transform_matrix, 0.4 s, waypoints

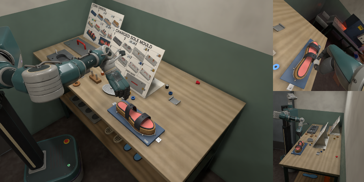R 553 -280 147, 0 0 -100, 43 -90 0, 7, tips 15 31 124, 15 63 125, 7 45 63, -10 42 56, -22 42 51. Base. Camera 399 -909 772, 25 70 -68, 94 -34 -1
matrix: 0.904 0.427 -0.001 0.553 0.427 -0.904 0.003 -0.280 0.000 -0.003 -1.000 0.147; gripper: 0.007; thumb: 0.015 0.031 0.124; index: 0.015 0.063 0.125; middle: 0.007 0.045 0.063; ring: -0.010 0.042 0.056; little: -0.022 0.042 0.051
base: 0.000 0.000 0.000

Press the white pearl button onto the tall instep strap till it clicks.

matrix: 0.915 0.404 0.003 0.576 0.404 -0.915 -0.007 -0.311 0.000 0.007 -1.000 0.131; gripper: 0.000; thumb: 0.016 0.045 0.120; index: 0.017 0.050 0.121; little: -0.021 0.042 0.050
